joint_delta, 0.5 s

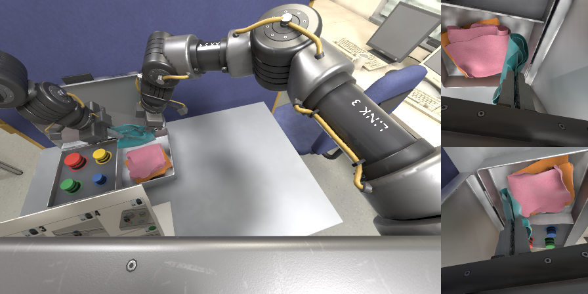R joints 100 -19 -105 68 -48 11 75, 497 249 159, 6 46 -89, -94 -28 -21, 4. L joints 117 63 -123 127 -57 -8 75, 475 346 152, 32 -19 -93, 92 27 27, 4. Torso joints 716. Base. Head 0 56. Camera 121 0 599, 56 0 -83, 0 -100 0

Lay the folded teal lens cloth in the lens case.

R480505480533525455525496 L437494494489549434462496 B500500500
